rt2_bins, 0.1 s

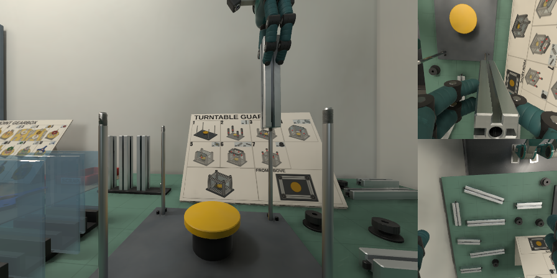R 305 -433 429, 0 0 -100, 0 100 0, 126, tips 0 -75 146, 12 74 147, -12 74 147. L 474 -85 326, 3 -1 -100, 100 1 3, 16, tips 0 17 145, 12 -16 145, -12 -17 146. Base. Head 6 0. Camera 190 9 173, 100 10 0, 10 -100 0

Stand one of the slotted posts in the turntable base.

0 128 128 128 128 128 128 0 128 128 128 128 128 128 128 128 128 127 128 126 128 128 128 252 128 128 128 128 128 128 128 128 128 128 128 128 128 128
